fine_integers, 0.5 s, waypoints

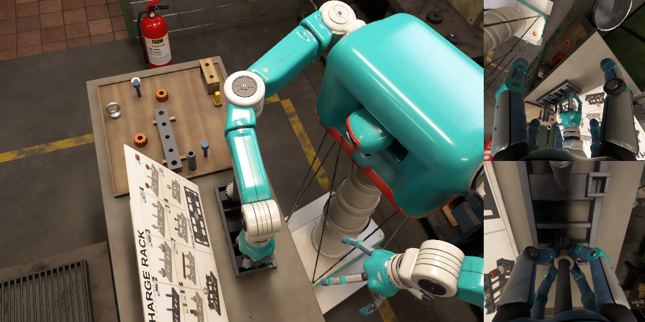R 472 50 54, 0 1 -100, -45 89 1, 22, tips 0 -18 122, 17 0 122, 0 17 123, -17 0 123. L 351 231 189, 18 -36 -92, 33 90 -28, 126, tips 0 73 123, 73 0 123, 0 -73 123, -73 0 123. Camera 699 290 1005, -31 -43 -85, -85 53 3
47240,4970,5385,-7308,30515,104,2161,0,-1764,12210,1730,0,12250,0,1737,12272,-1748,0,12261,35070,23052,18938,4414,28250,-4822,12610,0,7273,12311,7280,0,12308,0,-7280,12308,-7280,0,12308

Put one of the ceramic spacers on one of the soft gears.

47225,4929,5307,-7311,30515,104,4922,0,-3027,12245,3391,0,12256,0,3401,12278,-3435,0,12276,35045,23047,18944,4415,28248,-4821,12610,0,7273,12311,7281,0,12307,0,-7280,12308,-7281,0,12308
